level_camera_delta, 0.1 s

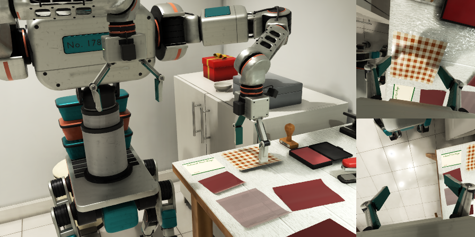R -138 282 888, 0 100 0, 93 0 36, 144. L 192 478 995, 0 100 0, 35 0 -94, 128. Camera 1254, -2 34 94, 100 5 0

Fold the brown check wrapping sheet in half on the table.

R500500500500500500501 L501507501500499499500
